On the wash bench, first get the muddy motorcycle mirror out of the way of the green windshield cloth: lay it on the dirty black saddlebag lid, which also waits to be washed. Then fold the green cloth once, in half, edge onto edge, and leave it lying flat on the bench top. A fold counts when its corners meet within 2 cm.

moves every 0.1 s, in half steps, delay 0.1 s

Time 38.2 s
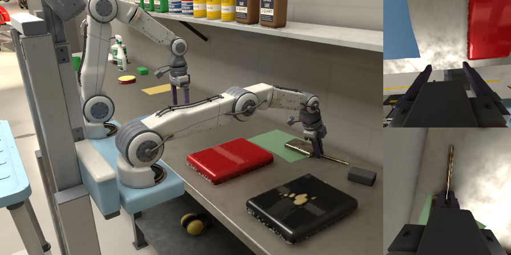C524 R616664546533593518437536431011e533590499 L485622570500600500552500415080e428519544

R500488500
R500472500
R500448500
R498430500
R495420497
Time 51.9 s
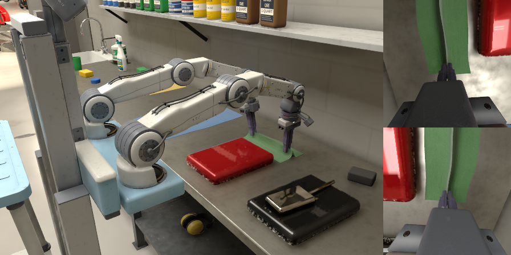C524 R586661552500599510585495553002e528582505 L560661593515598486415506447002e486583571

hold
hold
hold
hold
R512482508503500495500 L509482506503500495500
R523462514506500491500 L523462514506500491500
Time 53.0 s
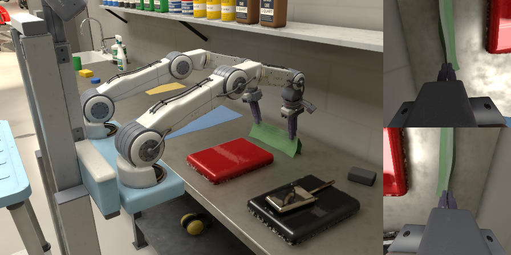C524 R592649556512598518583480552002e525573503 L567649597526596494417520449002e484575570

R463550476 L463550476
R454556472500500500500 L454556472500500502500
R454554472498500502500 L454554472499500504500
R457546473497500505500 L457544473497500505500
R463536476497500505500 L462536478
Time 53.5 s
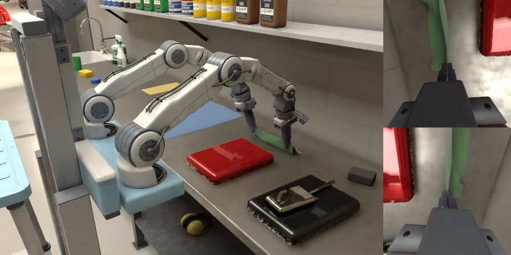C524 R585658552515597520583477551002e522564501 L560658592529596496417523449002e481565568

R475522484 L475522486498500502500
hold
hold
hold
hold
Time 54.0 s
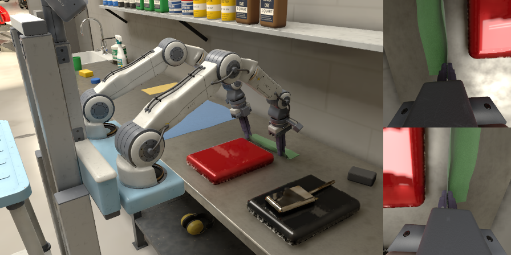C524 R580663549513597518583479552002e521562501 L555663590528596495417521449002e480563567

R500500500500500500524 L500500500500500500523
hold
hold
hold
hold
hold
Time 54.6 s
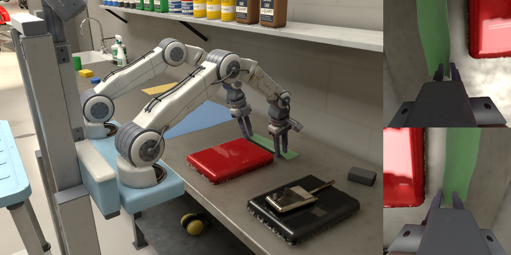C524 R580663549513597518583479552026e521562501 L555663590528596495417521449025e480563567

R498500498499500504500 L498500498497500505500
R493500495494500511500 L491500496494500511500
R488500490489500518500 L486502492489500518500
R484502489486500523500 L482502489486500523500
R484506489486500523500 L484506491486500523500
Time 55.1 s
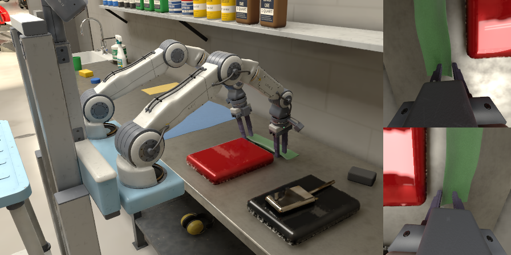C524 R579663548509598516584483552026e522564501 L554663589524597492416517448025e481565568

R486514492487500519500 L488512492489500518500
R493516495492500512500 L493516495492500512500
hold
hold
hold
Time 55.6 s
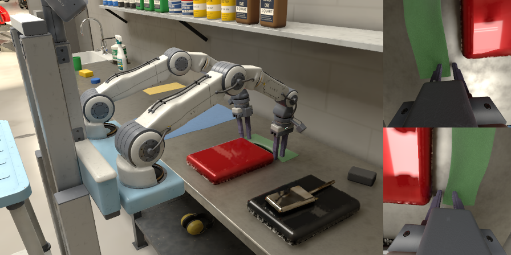C524 R577665547496600507585500553026e525572503 L551665587510598484415500447025e484572570

hold
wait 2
R500482502 L500484500
R500460500 L500462500
R500428498 L496430501
R496408489 L488406502
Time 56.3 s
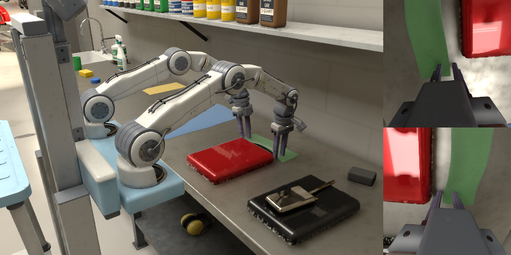C524 R577663547496600507585500553026e524570503 L551663587510598484415500447025e484571570

R488398470 L468398504
R481400449 L446400508
R476410433 L428410509
R475422429 L425422511
R479442439 L434442508
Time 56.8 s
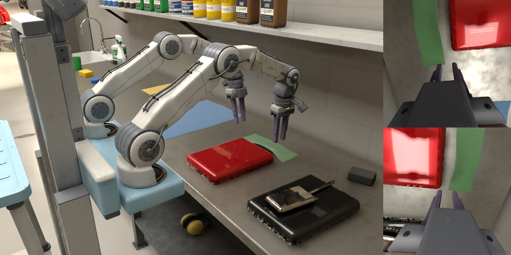C524 R574642539496600508585499553026e519554496 L544642589511598484415501447025e475555568

R484458454 L452460506
R491478473 L474478503
R496490489
hold
hold
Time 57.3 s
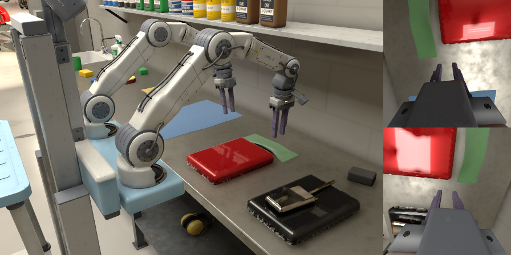C524 R571633530496600508585499553026e514545490 L534633590511598484415500447025e467545567

R499504508498510500490
R499510518498522500500 L500500500
R497516527498534500500
R495520531498540500500
R496520533498542500500
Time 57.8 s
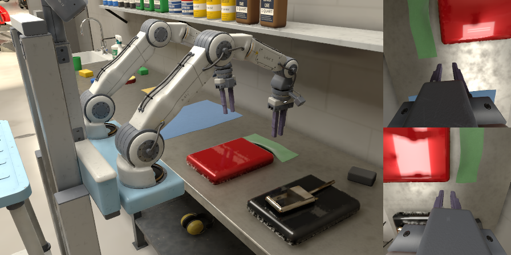C524 R571635533497600507591500541016e515546491 L534633590510598484415500447025e467545567

R498520533498544500500
R498520533498544500500
R498520533498544500500
R498520533498544500500
R496522533498544500500
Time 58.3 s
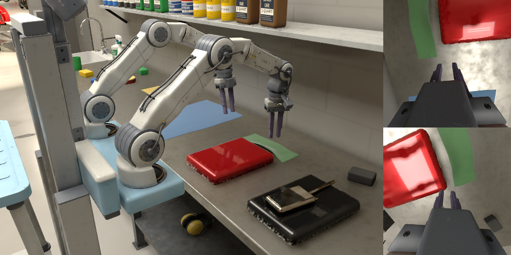C524 R570639540498600506599501512016e515550496 L534633590510598484415500447025e467545567

R496522533498544500500
R496520533498544502500
R498520533498544502500
R498520533498544500500
R496522533498544500500
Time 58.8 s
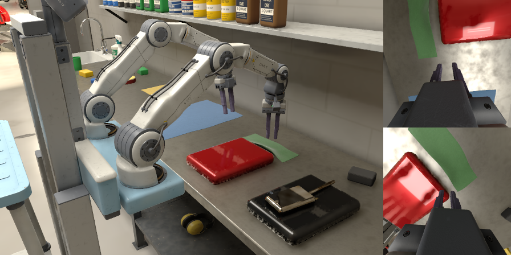C524 R569644548499600505597502475016e516555501 L534633590510598484415500447025e467545567

R496520533498544500500
R498520533498544500500
R498520533496544501500
R496520533496544501500
R496522533498544500500
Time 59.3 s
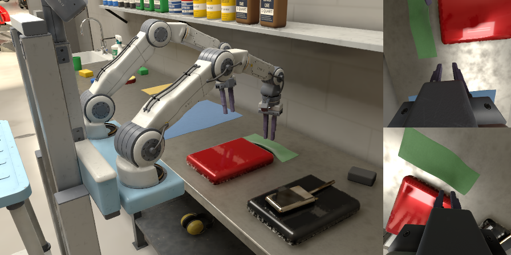C524 R569649555500600502583501444016e516562507 L534633590510598484415500447025e467545567

R496522533498544500500
R496520533498544500500
R497522529498542500500
R496522525498538500500
R497528519500528500500
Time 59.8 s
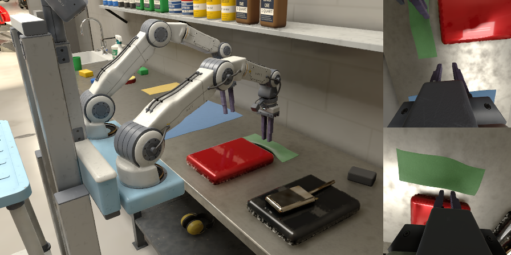C524 R568653561500600500562500422016e517570512 L534633590510598484415500447025e467545567

R498534513
R499540506
R501540504
R500540502500500500500
R500536500
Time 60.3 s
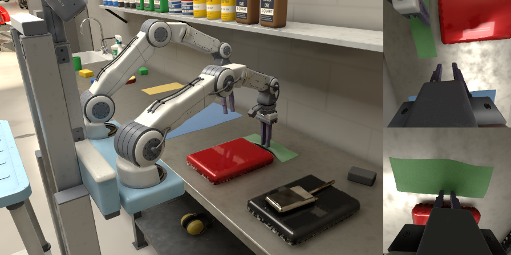C524 R568662564500600500552500415016e518576514 L534633590510598484415500447025e467545567

R500524500
hold
hold
hold
R500500500500500500540
R500500500500500500540
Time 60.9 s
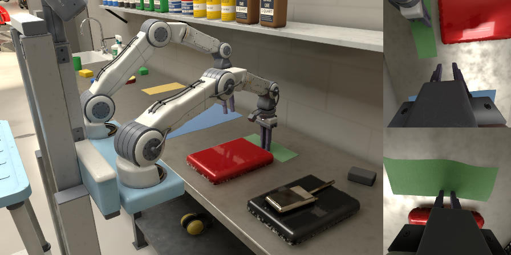C524 R568665564500600500552500415016e518579515 L534633590510598484415500447025e467545567

R500500500500500500540
R500500498500500500526
hold
hold
R500500500
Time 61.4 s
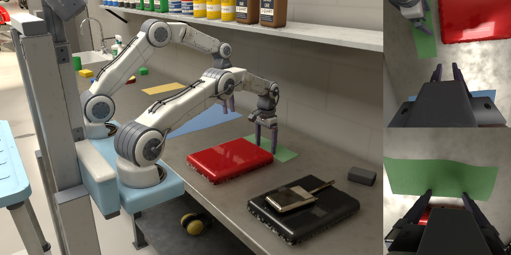C524 R568665564500600500552500415078e518579515 L534633590510598484415500447025e467545567

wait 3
R500498500
R500486500
R500468500
R500444500
R500432500
R500446500
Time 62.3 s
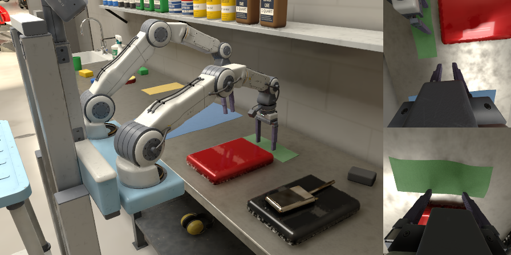C524 R568659564500600500552500415078e518577514 L534633590510598484415500447025e467545567

hold
hold
hold
R499484496 L498498500500500500540
R498466490 L500500500500500500540
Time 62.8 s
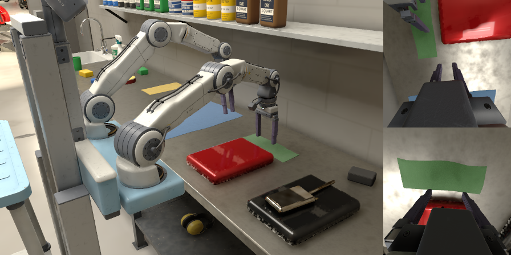C524 R568654564500600500552500415078e517574514 L534633590510598484415500447030e467545567

R495444474 L500500500500500500534
R492432457 L500500500
R488428435
R486434419
R484444411
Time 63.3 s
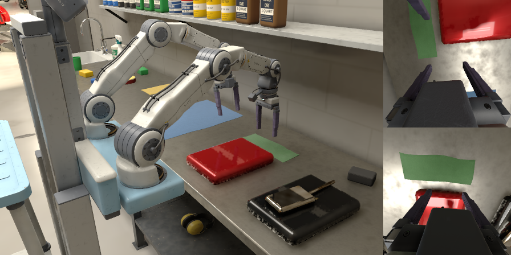C524 R566641556500600500552500415078e515561508 L534633590510598484415500447080e467545567

R487452415
R488462433
R492474453
R495486472
hold
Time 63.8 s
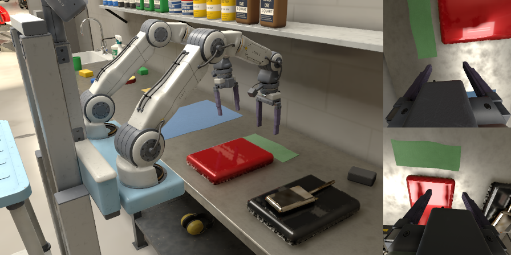C524 R564632541500600501552500415078e510545497 L534633590510598484415500447080e467545567

hold
hold
hold
hold
hold
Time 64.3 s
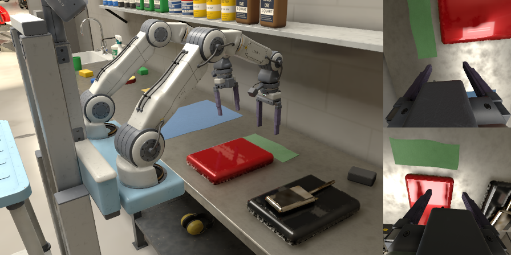C524 R564632540500600500552500415078e509545496 L534633590510598484415500447080e467545567

hold
hold
hold
hold
hold
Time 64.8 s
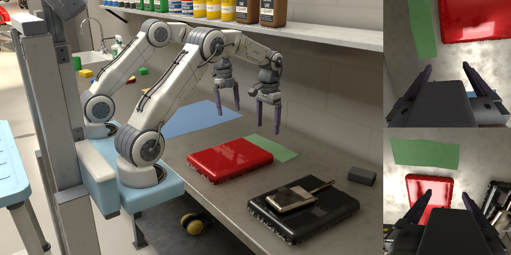C524 R564632540500600500552500415078e509545496 L534633590510598484415500447080e467545567

hold
hold
hold
hold
hold
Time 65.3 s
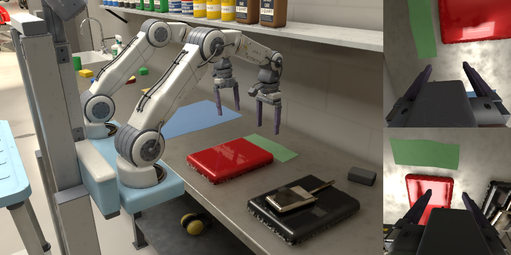C524 R564632540500600500552500415078e509545496 L534633590510598484415500447080e467545567

done
